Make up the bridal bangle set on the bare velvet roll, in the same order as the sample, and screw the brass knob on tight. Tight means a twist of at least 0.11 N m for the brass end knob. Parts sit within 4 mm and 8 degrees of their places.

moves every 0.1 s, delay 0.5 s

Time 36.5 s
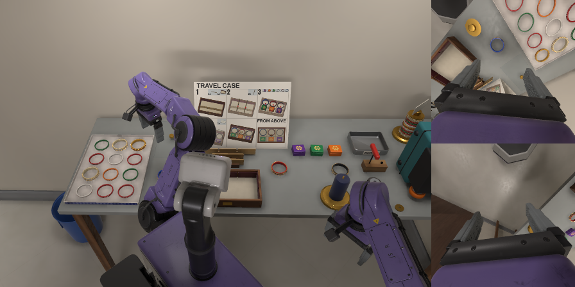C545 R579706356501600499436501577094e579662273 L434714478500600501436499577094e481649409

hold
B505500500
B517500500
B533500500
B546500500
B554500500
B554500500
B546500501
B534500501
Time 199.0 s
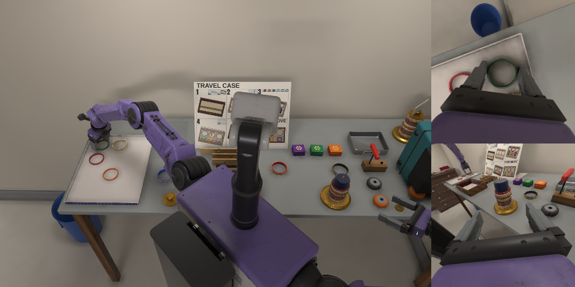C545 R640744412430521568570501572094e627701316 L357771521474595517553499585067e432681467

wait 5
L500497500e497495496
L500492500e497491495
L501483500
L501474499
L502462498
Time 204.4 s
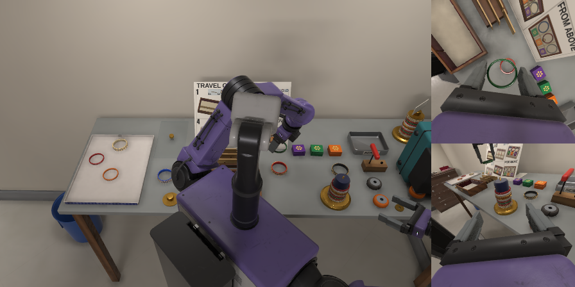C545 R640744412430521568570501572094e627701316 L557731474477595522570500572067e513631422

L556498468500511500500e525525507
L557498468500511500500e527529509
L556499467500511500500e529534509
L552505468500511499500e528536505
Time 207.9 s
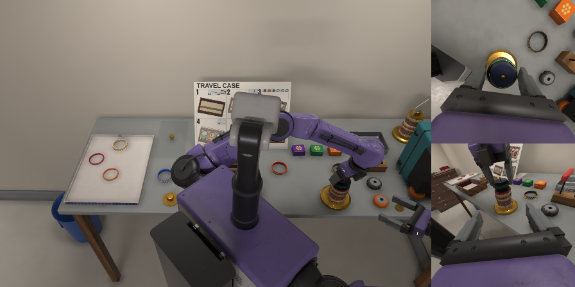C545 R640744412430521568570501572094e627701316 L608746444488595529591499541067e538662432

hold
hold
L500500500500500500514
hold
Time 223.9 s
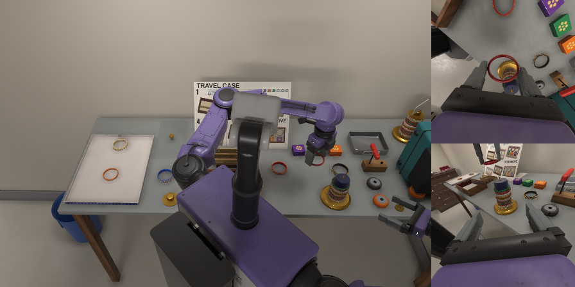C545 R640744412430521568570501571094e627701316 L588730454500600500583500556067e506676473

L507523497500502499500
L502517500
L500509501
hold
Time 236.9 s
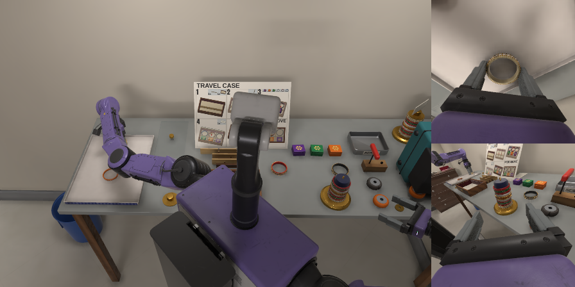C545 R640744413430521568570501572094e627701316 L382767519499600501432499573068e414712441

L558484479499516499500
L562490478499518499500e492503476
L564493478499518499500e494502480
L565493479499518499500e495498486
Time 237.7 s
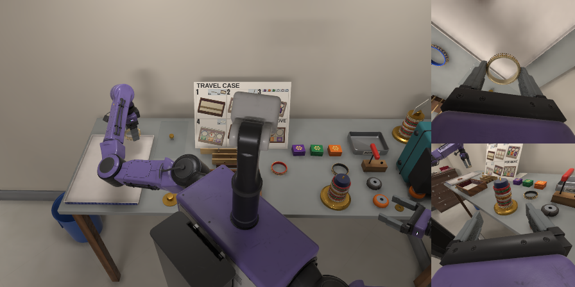C545 R640744412430521568570501572094e627701316 L408747511498600502453498588068e408711428

L562489480499517499500e499490507
L564490480499517499500e501490512
L566491479499517499500
L566492481499517499500
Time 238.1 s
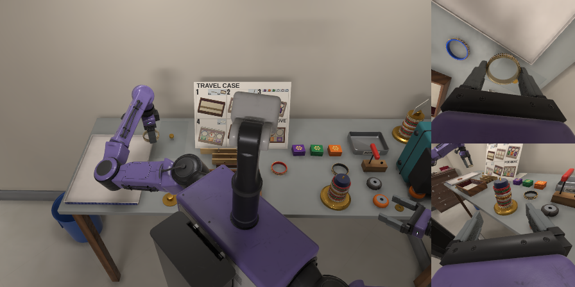C545 R640744412430521568570501572094e627701316 L429744504499600502472498596068e407709425

L565493484499517499500
L564494488499516499500
L564495490499515499500
L564496489500515499500
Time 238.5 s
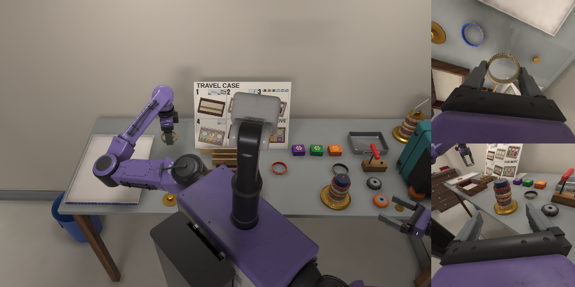C545 R640744412430521568570501572094e627701316 L447740498499600502489498599068e406707427

L565497488500515499500
L566497488500515499500
L567497489500515499500
L568496490500515499500
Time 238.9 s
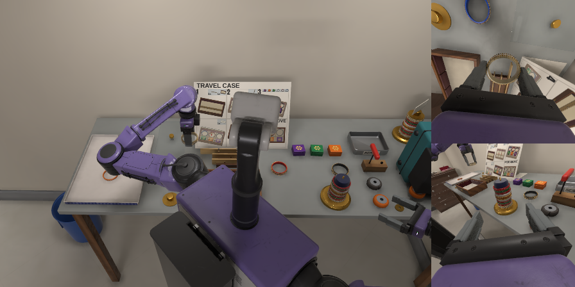C545 R640744412430521568570501572094e627701316 L472738493499600501511499599068e410701440

L568496490500515500500
L568496490500515499500
L568496489500514499500
L566495485500514499500
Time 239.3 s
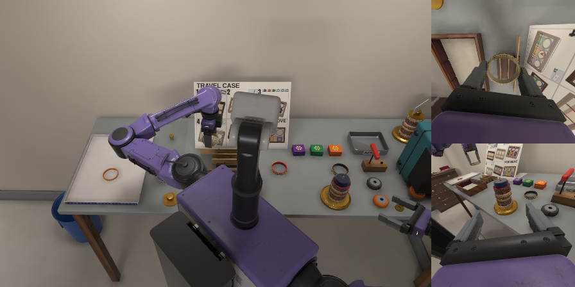C545 R640744412430521568570501571094e627701316 L491737490500600501526499597068e416698451

L564494480500514499500
L562494475500513499500
L560494471500513499500
L559494470500512499500
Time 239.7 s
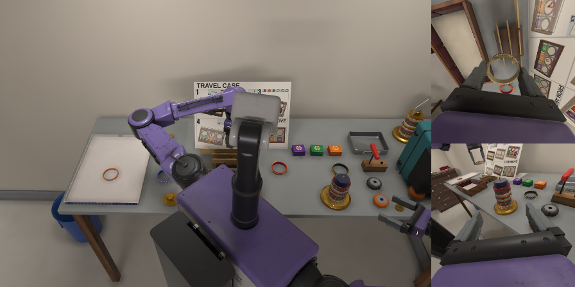C545 R640744413430521568570501571094e627701316 L516736486499600501544500590068e435690470

L559494471500512499500
L560495471500512499500e562489505
L560496470500512499500e563492501
L560497468500512499500e563495497
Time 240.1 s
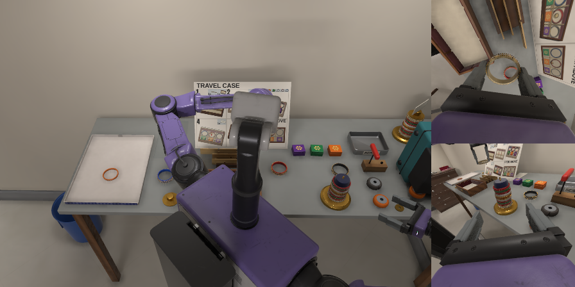C545 R640744413430521568570501571094e627701316 L538734479500600501558500582068e454683478

L560497467500512499500e563495492
L560496468500513499500e563495487
L560495468500513499500e561498483
L560494467500512499500
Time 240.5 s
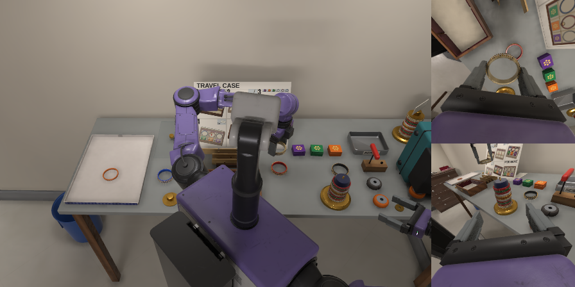C545 R640744412430521568570501571094e627701316 L557732469499600501569500573068e475679481

L559495466500512499500
L558494466500512499500
L556494468500512499500e553503466
L551501471500511498500e549508466
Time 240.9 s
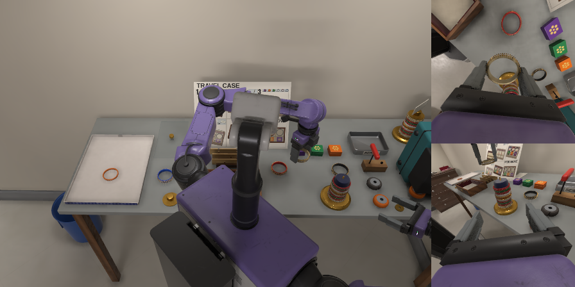C545 R640744412430521568570501571094e627701316 L575731460499600501577500563068e491677479

L544511475500510498500e540514469
L531522484
L518528492500504499500
L508526497
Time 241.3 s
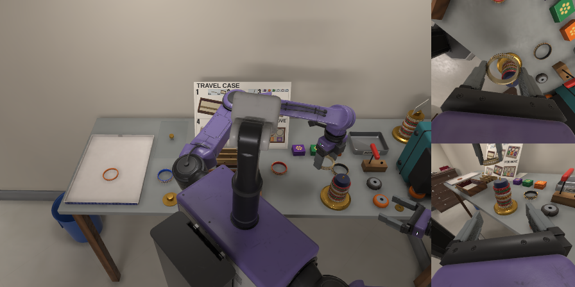C545 R640744412430521568570501571094e627701316 L595729449499600500586501552068e512676470

L503519500
L501510500
hold
L500501500
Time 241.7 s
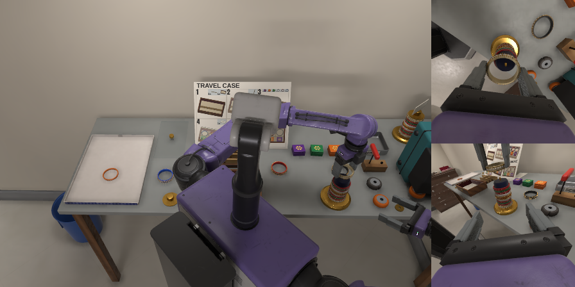C545 R640744412430520568570501571094e627701316 L609734441500600500591500542068e527681459

hold
hold
hold
hold
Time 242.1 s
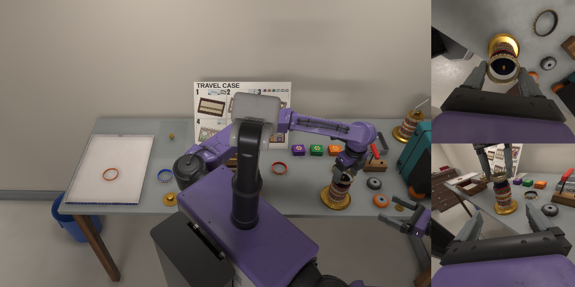C545 R640744412430521568570501572094e627701316 L610739441500600500591500541068e528683458

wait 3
L500500500
L500501500
L500503500
L500505501
L500506500
L500508500
L500508499
L500508500
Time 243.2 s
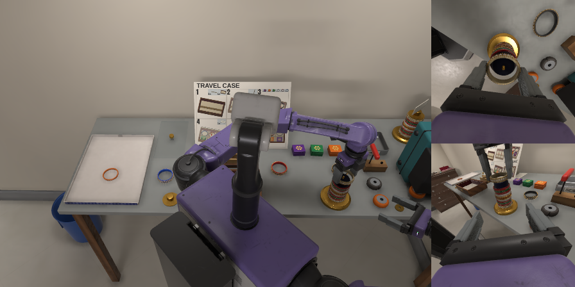C545 R640744412430521568570501572094e627701316 L610740441500600500591500542068e528683458

L500507499
L500506499
L500504499
hold
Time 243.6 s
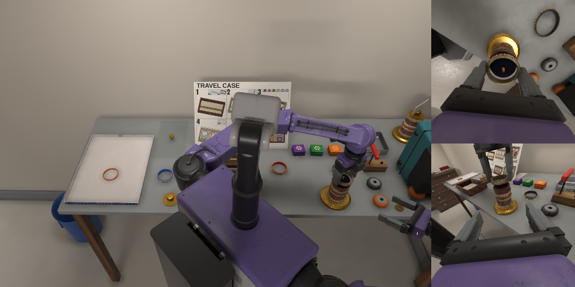C545 R640744412430521568570501572094e627701316 L610742441500600500591500541068e528684458

L500501499
Le499504501
hold
hold
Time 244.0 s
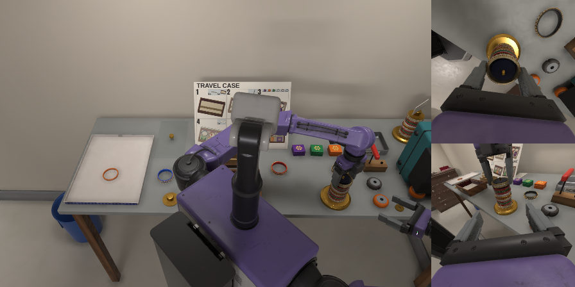C545 R640744413430521568570501572094e627701316 L610744441500600500591500542068e528685458

hold
hold
L500500499500500500515
hold
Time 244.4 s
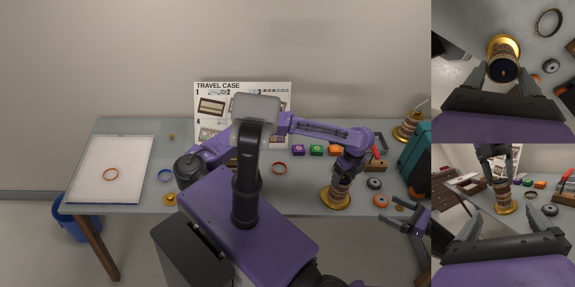C545 R640744413430521568570501572094e627701316 L610745441500600500591499541068e528686459

hold
hold
hold
hold
L499496501
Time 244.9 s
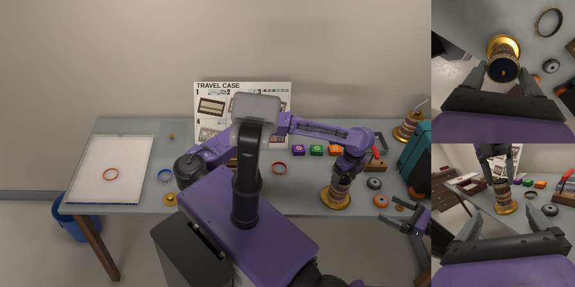C545 R640744412430521568570501572094e627701316 L610745441500600500591499541083e528686459

L499491501
L499480502
L497472503500498500500
L490469506500492500500
L481474507500486500500e482483514
L473484509500481500500e477486519
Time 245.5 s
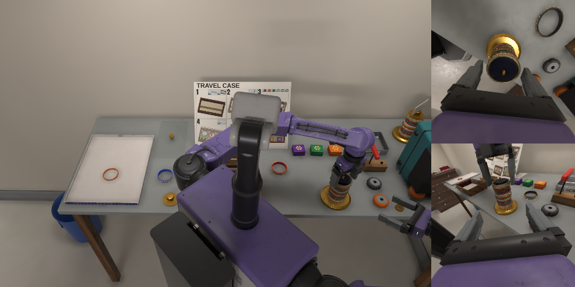C545 R640744412430521568570501572094e627701316 L610745441500600500591499541083e528686459

L469493510500479500500e474490521
L468499511500478501500e472492520
L468502512500477501500
L468503512499477501500
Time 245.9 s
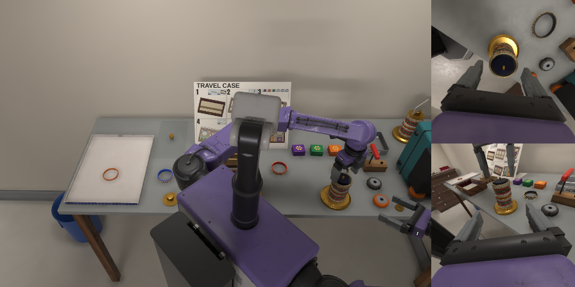C545 R640744412430520568570501572094e627701316 L608735442501600500589499546083e525680461

L468503512499477500497
L468503511499478500496
L469503512500478500500
L470503512500477501497e472495512
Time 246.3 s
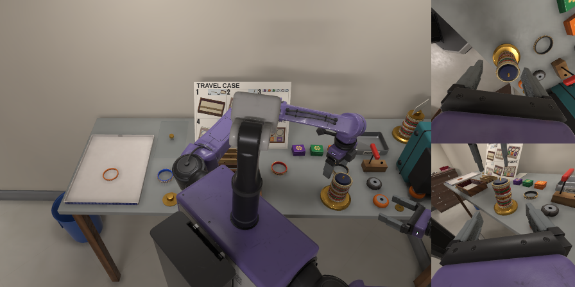C545 R640744413430520568570501572094e627701316 L598733445501600501575499566083e516677468

L470502511500477501500e472496511
L469502511500477501497e471497510
L468502511500478501500
L468502511500478501497
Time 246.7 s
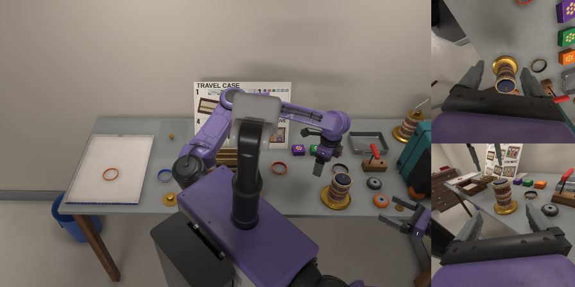C545 R640744412430521568570501572094e627701316 L588734449501600500555499584079e505674473

L469501511500478500500
L469502511500477500497
L469501511500477500500
L469502510499478501497e468501504
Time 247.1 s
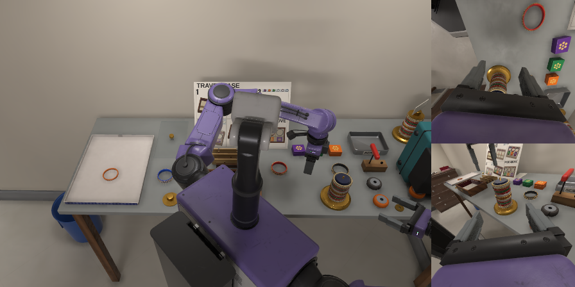C545 R640744412430520568570501572094e627701316 L578735453501600501530499595073e495672476

L468503510499478501500e468502503
L468504510500478501497e469503502
L468504510500477500500e467504501
L469503510500477500497e467506500
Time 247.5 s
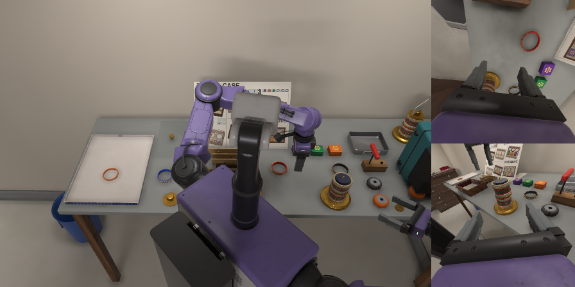C545 R640744412430520568570501572094e627701316 L568735457501600501507499600067e487671478

L468504510500478500500
L469504511500478501497
L470506510500478501500
L470505510500478501497
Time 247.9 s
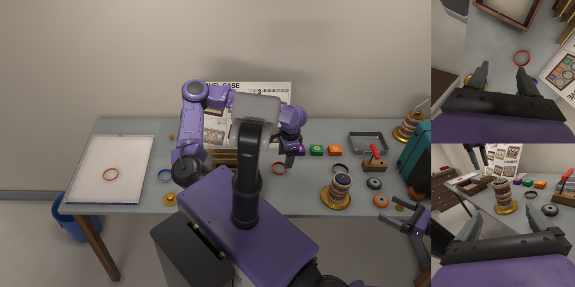C545 R640744412430521568570501572094e627701316 L556736461500600501477499597061e473672479

L469505509500477500500
L468505508500477500500
L468505508500478500500
L469505507500478501500
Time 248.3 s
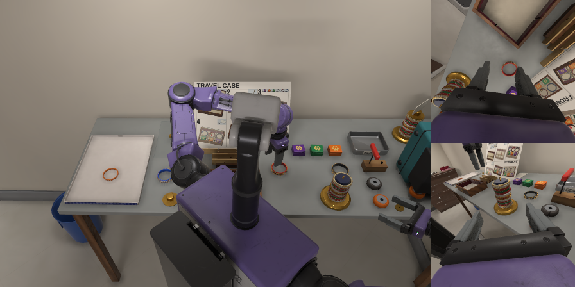C545 R640744412430521568570501572094e627701316 L547737464500600501455499589055e464674479

L469505507500478501500
L469504507500477501500
L468504507500478500500
L468504508500478500500
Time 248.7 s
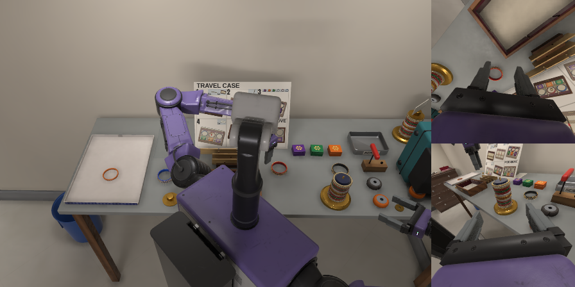C545 R640744412430520568570501572094e627701316 L535739468500600501430500572052e449679476

L468506508500478501500
L469506509500477501500
L469505509500477501500
L469504509500477501500
